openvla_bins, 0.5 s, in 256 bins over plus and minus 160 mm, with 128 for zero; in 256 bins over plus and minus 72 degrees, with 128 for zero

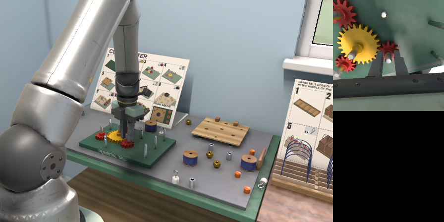R -136 87 1024, -5 93 37, 77 28 -57, 21. Base. Camera 539, 5 -93 -38

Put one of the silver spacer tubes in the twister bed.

130 115 123 128 128 128 46 128 128 128
